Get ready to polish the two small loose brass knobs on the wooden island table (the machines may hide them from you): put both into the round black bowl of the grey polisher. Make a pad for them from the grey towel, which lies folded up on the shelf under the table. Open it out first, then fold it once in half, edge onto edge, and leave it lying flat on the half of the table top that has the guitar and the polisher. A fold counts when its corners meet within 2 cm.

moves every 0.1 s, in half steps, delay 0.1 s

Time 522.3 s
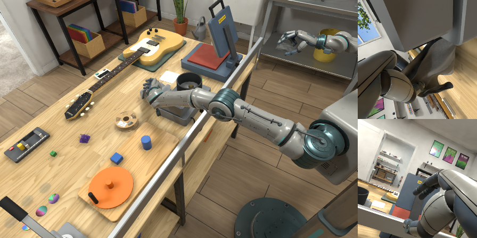C549 R617657494429569516447433552050t515515622i524580623m507580623r491531578l482532570e741647436 L448699478425540553439490421000t519450620i523437623m504454623r487450620l472435607e530641387

L500500500
hold
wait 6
L506486511503500500500
L514472522506500501500
L524454535510498503500
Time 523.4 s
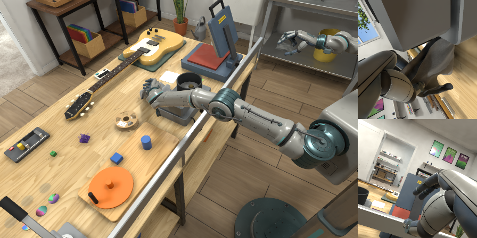C549 R617657494429569516447433552050t515515622i524580623m507580623r491531578l482532570e741647436 L448699478425540552440490421000t519450620i523437623m504454623r487450620l472435607e531641387

L532442546515496504500
L538434554518494504500
L540428560518494504500e510468500
L539426566521494504500
L537426567524494505500
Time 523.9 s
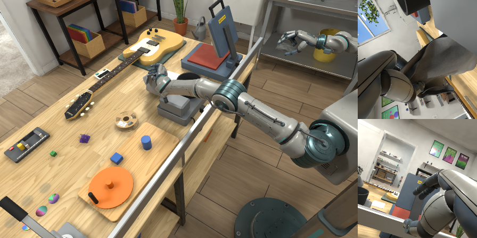C549 R617657494429569516447433552050t515515622i524580623m507580623r491531578l482532570e741647436 L457682491422530554443499418000t519450620i523437623m504454623r487450620l472435607e533632388

L538428571528496504500
L537428570528498504500
L537432567527498502500
L537434562527498500500
L531448552524498499500
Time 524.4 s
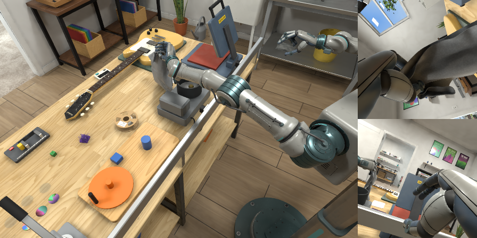C549 R617657494429569516446433552050t515515622i524580623m507580623r491531578l482532570e741647436 L467662510419514557446518418000t519450620i523437623m504454623r487450620l472435607e538633394

L527456542518498501500
L518470531511498502500
L512480519508498501500m502510494
L506492508
hold
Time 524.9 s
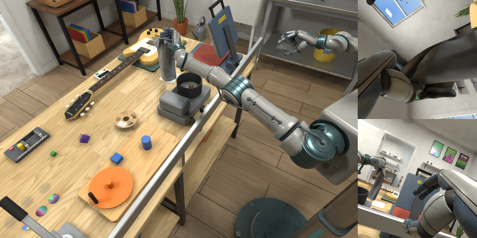C549 R617657494429569516447433552050t515515622i524580623m507580623r491531578l482532570e741647436 L473651520418506556448530420000t519450620i523437623m504454622r487450620l472435607e543639401

L500500500
hold
hold
hold
hold
